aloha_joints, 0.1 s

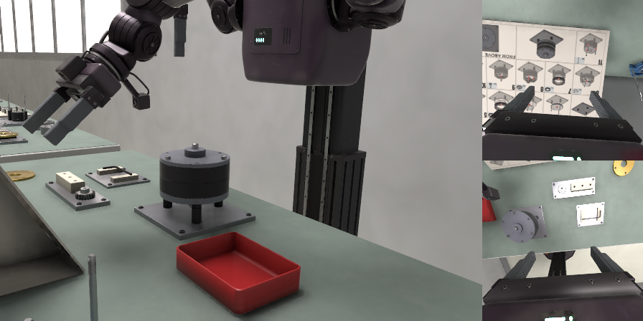R joints 162 23 -133 127 -45 47 -171, 365 -100 315, 0 0 -100, -3 -100 0, 110. L joints 102 22 -112 89 -52 -32 152, 668 62 188, 73 -1 -69, 2 100 1, 110. Torso joints 782. Base. Camera 855 725 293, -64 -74 -22, -76 65 4
[1.777, 0.379, -1.957, 1.561, -0.916, -0.553, 2.653, 1.00, 2.830, 0.398, -2.327, 2.209, -0.788, 0.829, -2.978, 1.00, 0.782, 0.000, 0.000, 0.000]

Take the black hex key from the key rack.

[1.820, 0.432, -1.940, 1.623, -0.950, -0.442, 2.587, 0.95, 2.770, 0.453, -2.304, 2.218, -0.872, 0.780, -2.932, 0.95, 0.780, 0.000, 0.000, 0.000]
